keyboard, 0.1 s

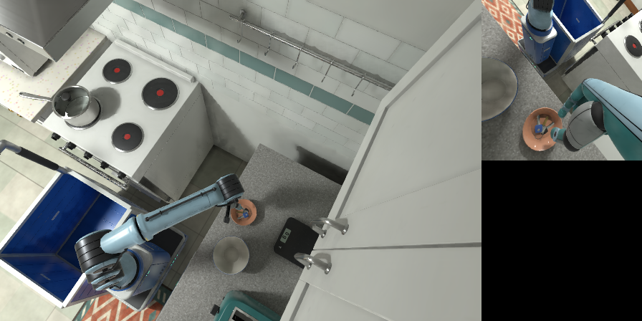R -24 1142 177, 50 86 -11, -84 51 19, 11, tips 18 35 148, 18 77 149, 8 50 83, -12 48 75, -26 47 68. Camera 2174, 0 95 31, 100 0 0

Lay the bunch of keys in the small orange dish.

> a11 r17 w3 l2 z3 thumb 0 2 0 index 0 -2 0 ring 0 0 2 little 0 0 1
